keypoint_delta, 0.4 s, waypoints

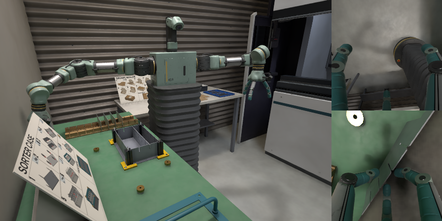R -654 408 829, -15 98 -8, -87 -17 -46, 34, tips 0 -25 147, 22 13 146, -22 13 146. L 525 270 1053, 0 100 0, -67 0 -75, 142, tips 0 82 147, 71 -41 147, -71 -41 147. Base. Camera 472, -1 32 95, 100 3 0

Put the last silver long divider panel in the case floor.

R500503500495499497507501504t500504500i496498500m503498500 L500500500 B500500500
